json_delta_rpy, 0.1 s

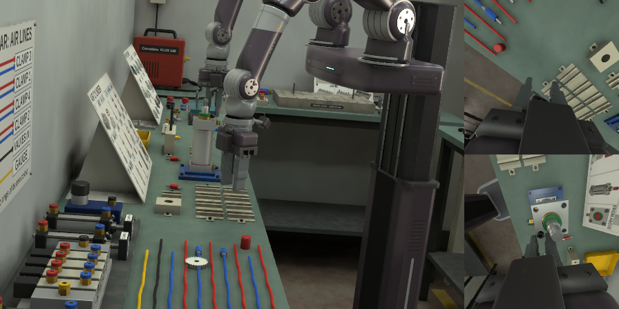R 410 -146 185, 0 0 -100, 99 -17 0, 17. L 473 339 111, 0 0 -100, 34 -94 0, 39. Base. Camera 930 1868 543, -27 -93 -22, -96 26 9

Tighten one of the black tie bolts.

{"right": {"position": {"x": -0.3, "y": 0.2, "z": 0.5}, "rotation": {"roll": 0.0, "pitch": 0.1, "yaw": -5.5}, "grip": 0.00}}
